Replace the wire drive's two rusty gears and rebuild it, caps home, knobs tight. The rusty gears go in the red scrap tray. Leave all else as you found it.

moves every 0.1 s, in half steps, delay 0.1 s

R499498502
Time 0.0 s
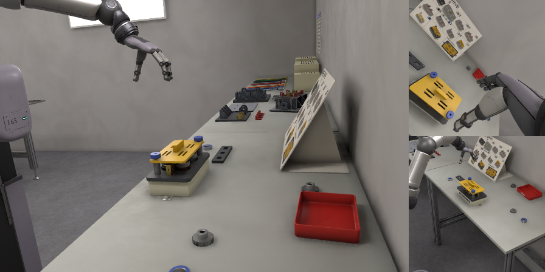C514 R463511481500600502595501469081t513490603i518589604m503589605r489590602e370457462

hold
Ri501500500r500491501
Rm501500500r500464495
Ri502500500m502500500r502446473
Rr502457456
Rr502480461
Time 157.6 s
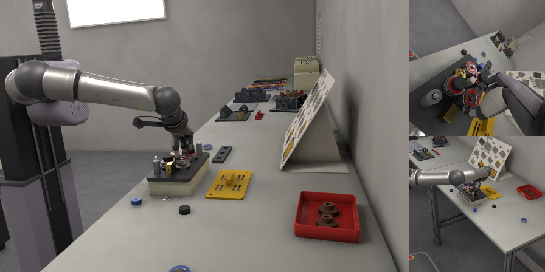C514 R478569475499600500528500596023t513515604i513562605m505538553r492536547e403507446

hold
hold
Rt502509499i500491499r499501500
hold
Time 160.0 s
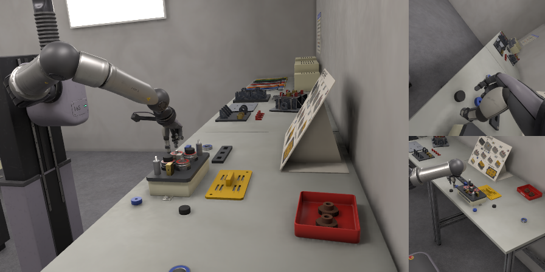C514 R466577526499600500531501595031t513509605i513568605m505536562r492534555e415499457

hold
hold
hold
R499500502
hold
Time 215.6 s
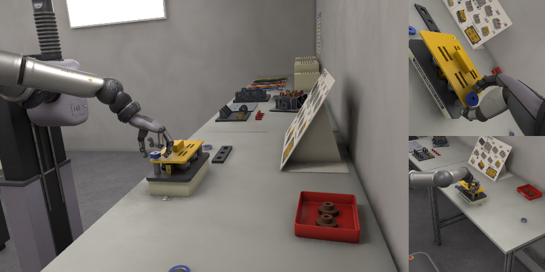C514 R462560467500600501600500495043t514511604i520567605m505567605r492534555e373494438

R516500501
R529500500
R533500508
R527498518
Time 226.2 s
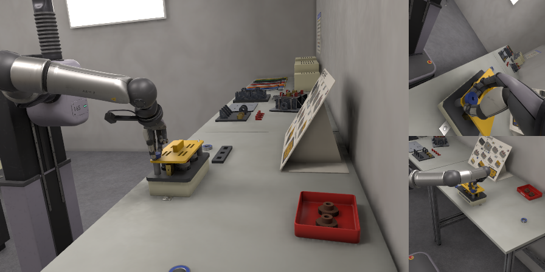C514 R461561468499600500511500599023t512519604i520554605m505555605r492534555e390501440

R500498500498582499500t502522494m499489496r500500497
R499498502498588499500t503522493i498489496m499487495
R501498503500590500500t505524492i497488496m500486494r500500498
R501498503501590498500t506527490i497486495m500484493r500500498
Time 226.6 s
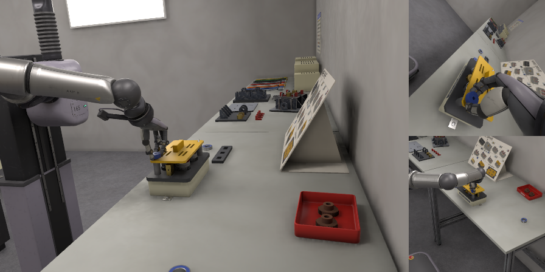C514 R461561467498600499558501581020t510522604i520554605m505555605r492534552e378500437

R502498501501590498500t506528489m500483493r500500498e453482497
R500498500501590498500t506526490i498487495m499485493r500500498
R500498500501590498500t507528488i498486495m498483492r500500498
R499498502500590500500r500500498e498442518
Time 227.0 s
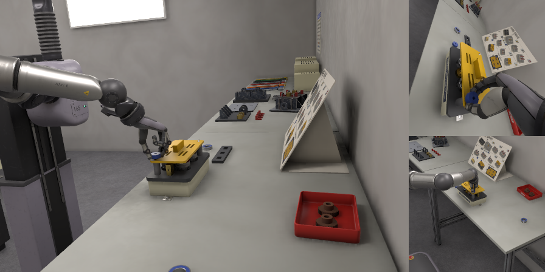C514 R461561467499600500588501548019t510522604i520554605m506555605r492534550e373497437

R499498502500590500500t508528489r500501498
R500498500500584500500t509527489
R500498500501566498500
R500498500501550498500
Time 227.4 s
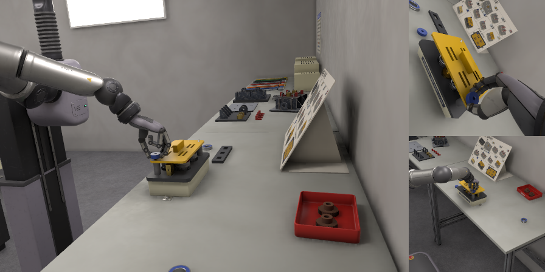C514 R461561467499600501600501501019t508523604i521553605m504555605r492535548e374489440

R499498502500498500500t512528489r500501499
hold
hold
hold
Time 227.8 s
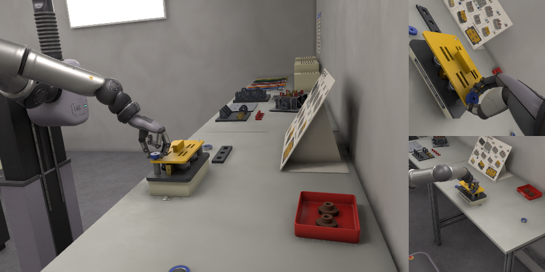C514 R461561467500600501600500498019t509523604i521553605m504555605r492536547e374487441

Rt512528489i497486495
Rt511526490i497487495m500484493
Rt505512497i498494498m500493497
Rt499500500i500501500m500501500
Rt500498500i500502500m500502500
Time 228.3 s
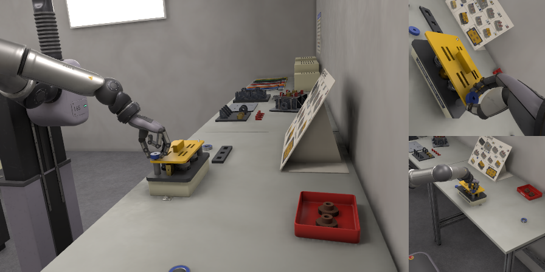C514 R461561467500600501600500499020t509522604i521553605m504555605r492536547e374487441

Rt501497500i500503500m500503500
Rt501496500i500503500m500503500
Rt502492500i500510500m500509500r500499503
Rt502493500i499510500m501508499r500499504
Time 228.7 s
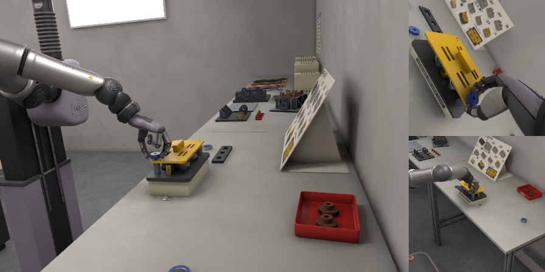C514 R461561467499600501600501498028t509518604i521557605m504559606r492536547e374487441

Rt503495500i499507500r500499505
Rr500499505
Rm501500500r500499504
R501480506r500499503
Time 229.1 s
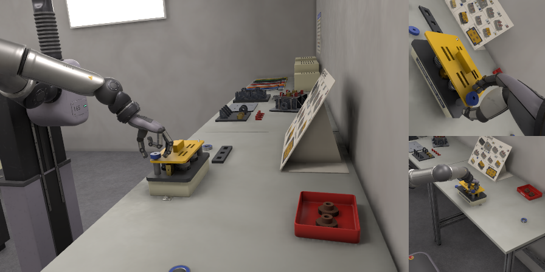C514 R461561467500600501600501498041t512512604i520566605m505567605r492534553e374487441

R501456513e491490503
R512440539500494500500r500500501
R525442574500490500500
R539458606500484500500
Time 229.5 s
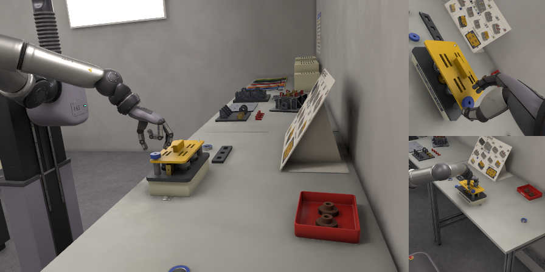C514 R463553472500600501600500500042t512512604i520566605m505566605r492534555e375483443

R547480626500482500500
R549498635500480500500e599464560
R547512638500480500500e604476563
R545524637500480500500e607490567
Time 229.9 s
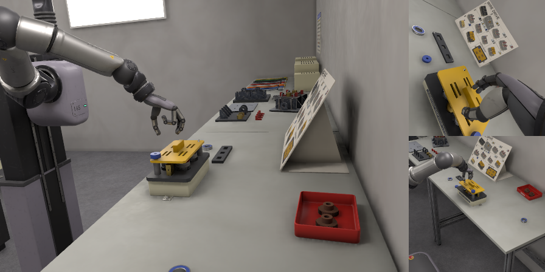C514 R471551493499600501599501511042t512512604i520566605m505566605r492534555e391476452

R544538638500478500500
R542552634503478499500
R538564629503478499500
R535580616501480498500
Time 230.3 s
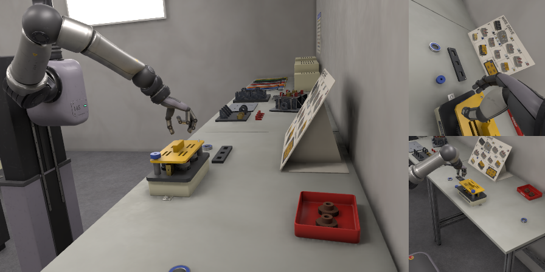C514 R478559515499600501597501523042t512512604i520566605m505566605r492534555e409477465

R529594599501480498500
R522600575501482498500
R512598549501486498500
R505572525
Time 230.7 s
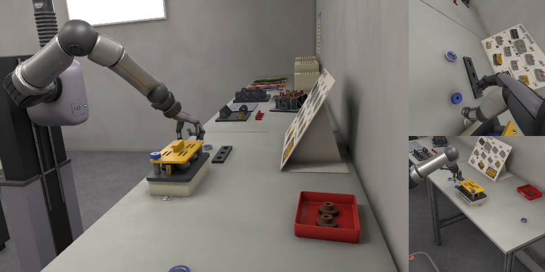C514 R482575529498600501594501533042t512512604i520566605m505566605r492534555e422488474

R500542510
R499514502500498500500
hold
hold
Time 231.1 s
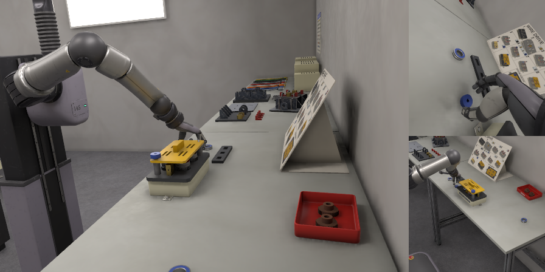C514 R482580530499600501594501535042t512512604i520566605m505566605r492534555e424492474

hold
R500500500
R500504500
R500514500
R498524499
R500528500
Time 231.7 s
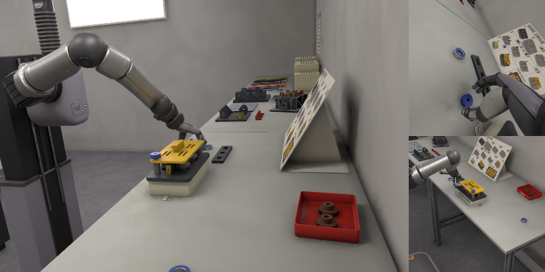C514 R482581530498600501594501535042t512512604i520566605m505566605r492534555e424493474

R500524500
R499516502
hold
hold
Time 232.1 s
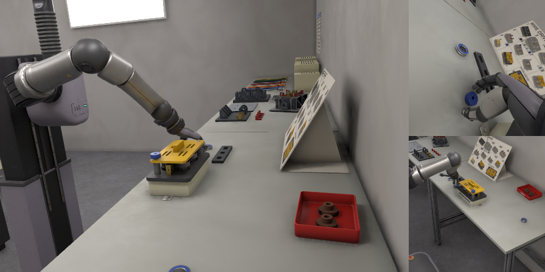C514 R482585530498600501594501535042t512512604i520566605m505566605r492534555e426496474

hold
Rt501504500i500496500m500496500
Rt501505500i500495500
Rm500495500
Rt500504500i500496500m500496500
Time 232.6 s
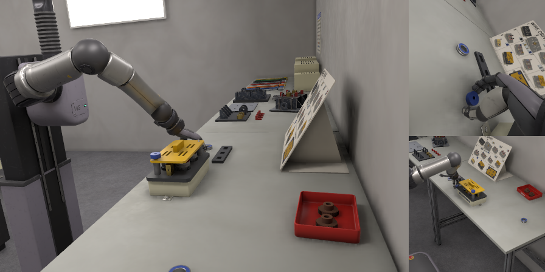C514 R482585530498600501594501535036t513515604i520563605m505563605r492534555e426496474

Rt500503500i500496500m500496500
Rt500503500i500496500m500496500
Rt500503500i500496500m500496500
Rt500503500i500496500m500496500
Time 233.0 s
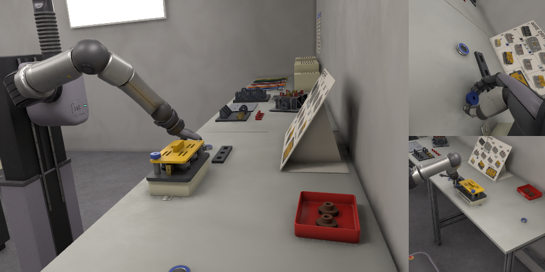C514 R482585530498600501594501535026t513519604i520557605m505558605r492534555e426496474

Rt500503500i500496500m500495500
Rt500498500i500496500m500501500
Rt500503500i500499500m500499500
Rt501511498i499497499m500496498r500500498
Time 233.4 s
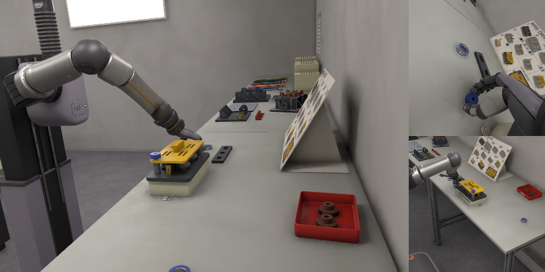C514 R482585530498600501594501535025t513518604i520554605m505556605r492534555e426496474

Rt501517496i499495498m500493497
Rt501512497i499496498m500495498r500500497
Rt500512497i499494498m500493498
Rr500500498
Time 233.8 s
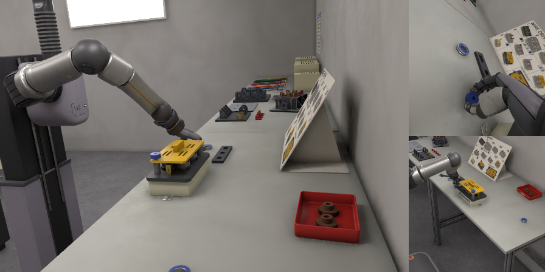C514 R482585530498600501594501535021t513521604i520555605m506556605r492534552e426496474

R499494502r500500498
R501470498500498500500t501512497r500500498
R502440494500494500500t501513497r500500498
R505412479500484500500i499493499r500500498
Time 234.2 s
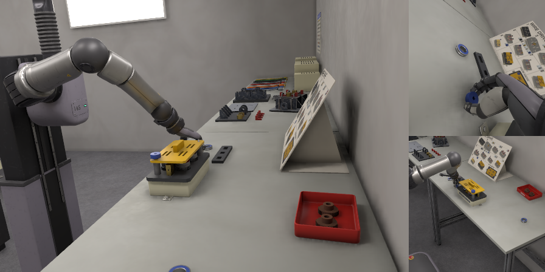C514 R482582530498600501593501536021t513521604i520554605m506556605r492534550e424493474

R507398461500476500500m499492497r500501498e453406502
R514398444498472499500t501514496i499493498e447426481
R518404435499472497500t501515496i499493498r500501499e445474441
R520416424501470498500t501516496i499492498m500492497r500501499
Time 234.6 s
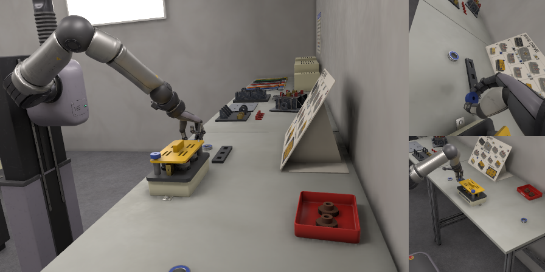C514 R484565522499600500587501549021t513521604i520554605m505555605r492535548e416481471

R521428412502468501500
R519448407502466501500t501517495
R517466410500466500500i499492497r500501499
R513490434500470500500
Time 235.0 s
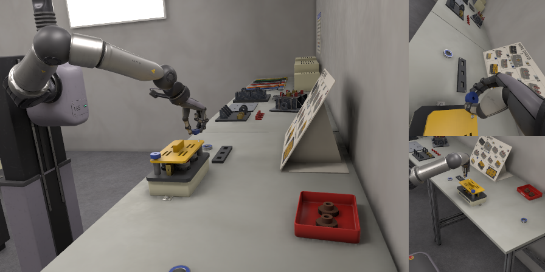C514 R488556507499600501577500563021t513521604i520554605m505555605r492536547e409491455

R510512461498478499500
R506520485
hold
hold
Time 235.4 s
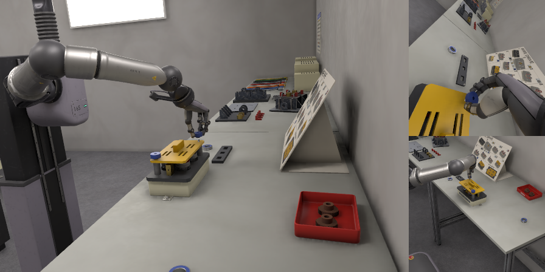C514 R489558502499600501571500571020t513521604i520554605m505555605r492536547e409497453

hold
hold
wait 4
R499500504e499508497
Re501528491
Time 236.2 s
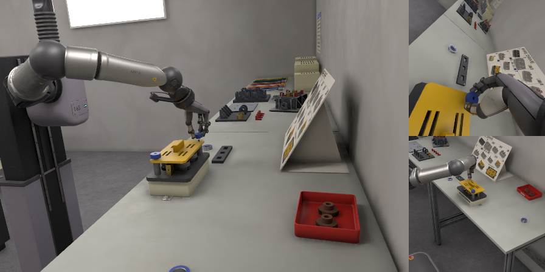C514 R489558502499600500571500571020t513521604i520554605m505555605r492536547e409497453

Re500546486
R499498502e495554482
R499498502500500500500e498564484
Re496562488
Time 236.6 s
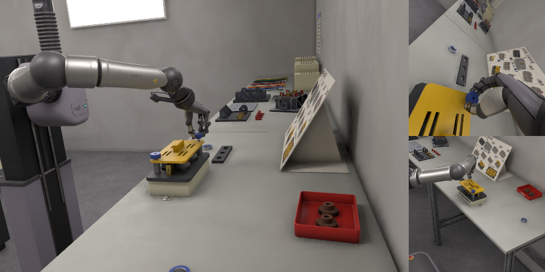C514 R489558502499600500571501571020t513521604i521554605m505555605r492536547e409502451

R499498502e495564489
hold
hold
R499498502
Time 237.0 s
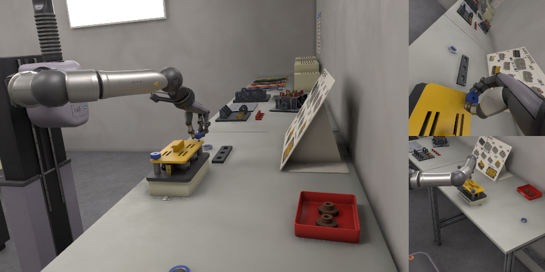C514 R489558502499600501571500571020t513522604i521554605m505555605r492536547e408513449

R499498502
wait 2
R499498504
R498500506
R498506506
R498512506500506500500
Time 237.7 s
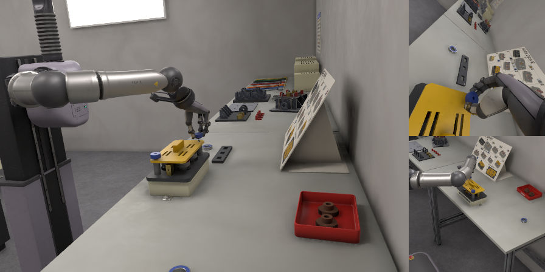C514 R489558502499600501571501571020t513522604i521554605m505555605r492536547e408513449

R499512504500538500500
R498506503500574500500e492470497
R498500503500602500500e497472501
R498500503500616500500
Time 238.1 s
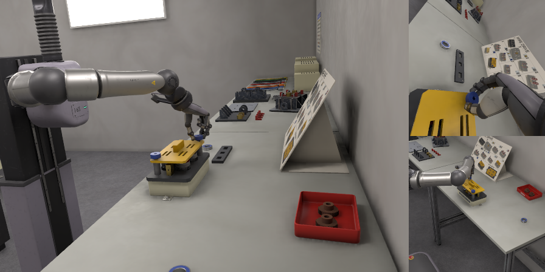C514 R489560502498600501590501545020t511522604i521553605m505556605r492536547e408510449

R499498502500612500500e523486520
R499496502499580497500t504516496i498493498m500490497
R499494502
hold
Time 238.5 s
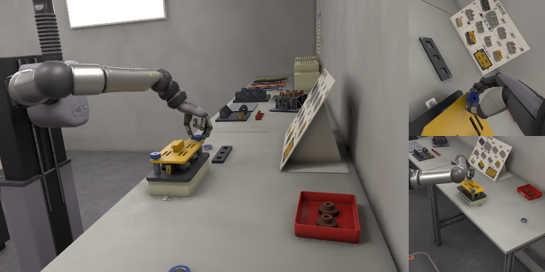C514 R489560502499600502600501496020t512522604i520553605m506557606r492536547e410508451

R497494501t503512497i498494498m499491497
hold
Rt503514496i498493498m499490496
Rt502515496i499491498
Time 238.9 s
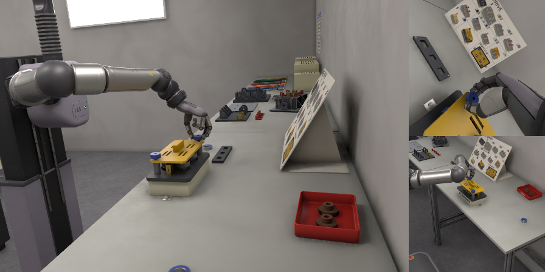C514 R489559502500600501600501495021t513522604i520554605m505556606r492536547e411508452

Rt502514496i499492498
R496496502t500506499i499496499m500496499
R498498503t500499500i499500500m500501500
Rt500498500i500502500m500502500
R498500503t500497500i500503500m500503500
Rt500496500i500504500m500504500
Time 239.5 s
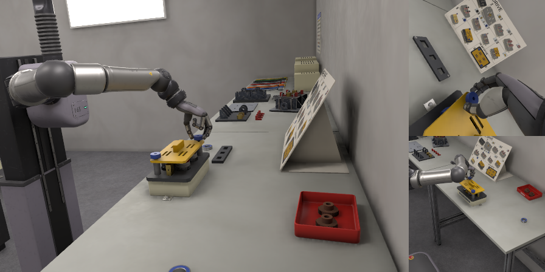C514 R489559502500600501600500495025t513520604i520557606m505559606r492536547e411508452

Rt500492500i500510500m500509500r500499503
R512500501t500494500m500507500r500498505
R529500500r500498506
R535500505m501501499r500499505
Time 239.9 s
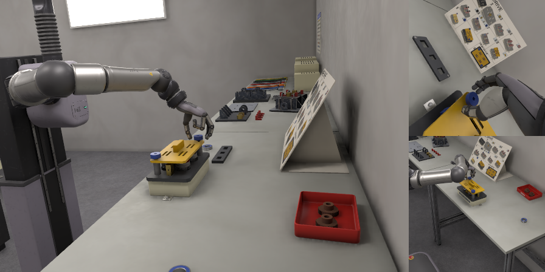C514 R491560502500600501600500495041t513513605i520566606m505566606r492534551e412508452

R529500515t499499500r500499504
R524500518
R525500520t500507500
R529500510t500510500
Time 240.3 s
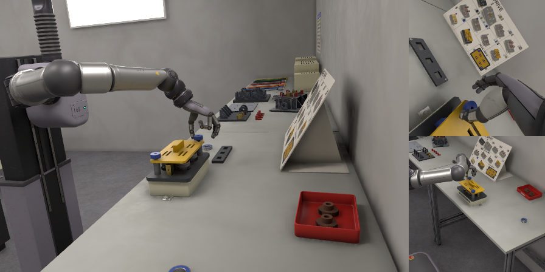C514 R495560504499600501600501495049t513505605i520567606m505566605r492533555e415508456

R532500500t500512499
R526500486t499513499
R520500477t497511499
R507500471t496507499
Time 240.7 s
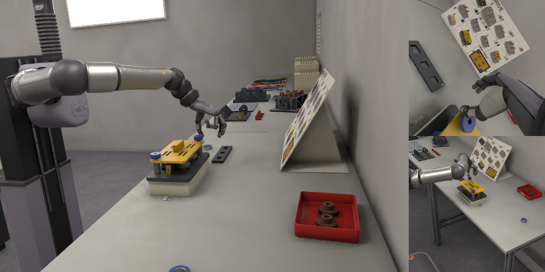C514 R500560503500600501600501495037t515517604i520567606m506566605r492533555e417508458

R496500471t496501500
R484500477t497498500e483506482
R477500484t497495501e482506480
R472500495t499493501e482506480
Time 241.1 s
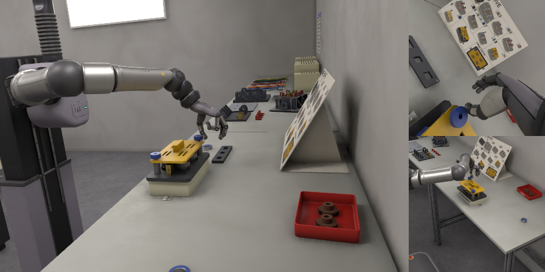C514 R499560499500600501600500495032t512522603i520567606m506566605r492533555e415508456

R468502505t500490501
R470502516t501488501
R475502526t503486502
R486500534t506487502
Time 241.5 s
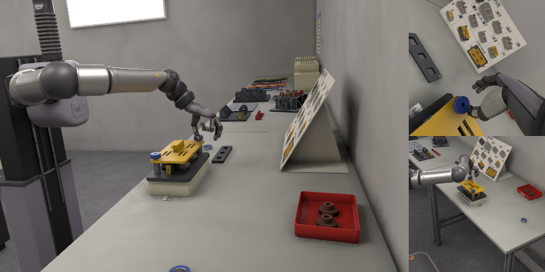C514 R495560498500600501600500495039t505515603i520567606m506566605r492533555e412508453

R500498539t509491501
R513498535t511496501
R523498527t511502500
R527498513t508507500
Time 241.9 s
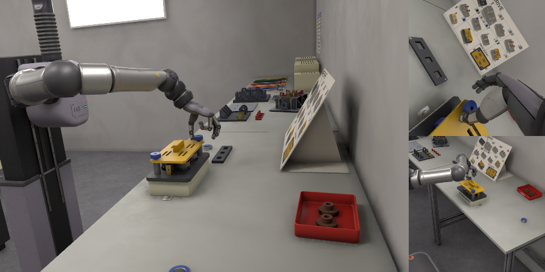C514 R495560503500600501600501495052t513502605i520567606m506566605r492533555e414508455

R526498501t503508500
R522498488t500507500
R516498480t498506500
R508498474t496506500
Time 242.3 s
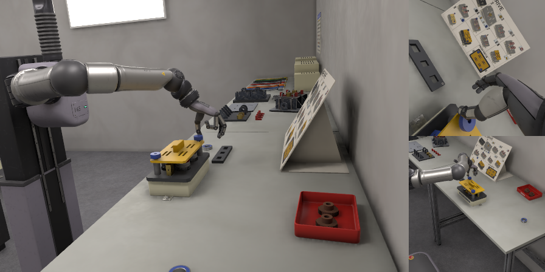C514 R500560503500600501600501495043t520511604i520567606m506566605r492533555e417508458

R499500470t494504500
R487500472t492501500
R476502479t490498500
R470502491t490494500e478508478
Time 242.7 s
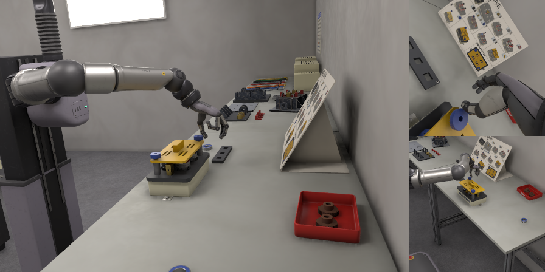C514 R499560499500600501600500494032t516522604i520567606m506566605r492533555e415508455

R466502504t491490501
R472502510t495487501
Rt500484501
Rt504486501
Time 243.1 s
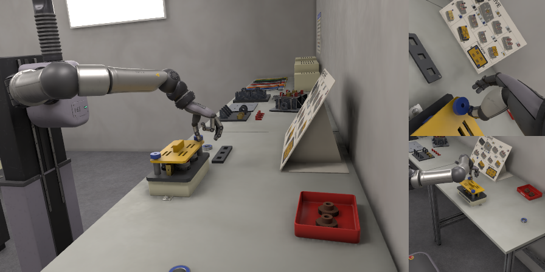C514 R495560498500600501600500495039t505515604i520567606m506566605r492533555e412509453

Rt506490501
Rt508495501
Rt508498501
Rt508502500
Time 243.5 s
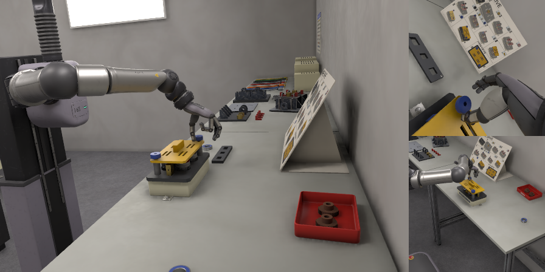C514 R495560499500600501600501495049t508505604i520567606m506566605r492533555e412509453

Rt507504500
Rt507506500
Rt507507500
Rt507509500
Rt507510500
Rt507511500
R498496513t508512500
R497498522t508513500
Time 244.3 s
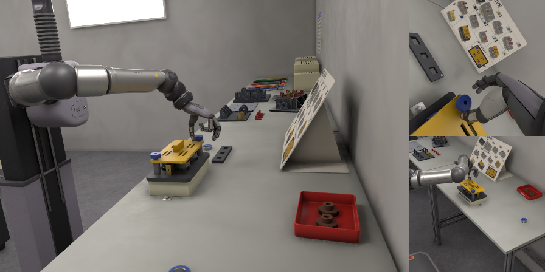C514 R494560498499600501600501495047t511507604i520567606m506566605r492533555e412509453

R499498531t508513500
R504500537t509514499
R515498534
R525498527t508517499
